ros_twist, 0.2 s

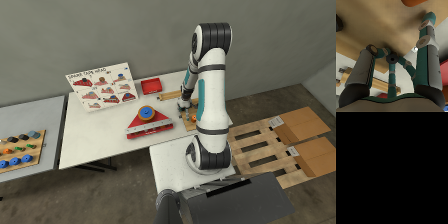R 468 -81 907, 0 0 -100, 28 96 0, 25, tips 0 -20 146, 95 -31 143, 13 17 146, -12 17 146, -90 -29 145. Base. Head -15 61. Camera 6 169 1777, 47 -13 -87, -26 -97 0

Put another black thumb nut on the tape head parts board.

twist: {linear: {x: 0.000, y: 0.000, z: 0.000}, angular: {x: 0.00, y: 0.00, z: -0.05}}
gripper: {position: 0.010}
thumb: {thumb_x: 0.000, thumb_y: -0.025, thumb_z: 0.021}
index: {index_x: -0.005, index_y: 0.003, index_z: 0.004}
middle: {middle_x: 0.014, middle_y: 0.021, middle_z: 0.019}
ring: {ring_x: -0.016, ring_y: 0.017, ring_z: 0.019}
little: {little_x: 0.000, little_y: 0.000, little_z: 0.000}
cmd_vel: {linear: {x: 0.000, y: 0.000}, angular: {z: 0.00}}
head: {pan: 0.00, tilt: 0.00}
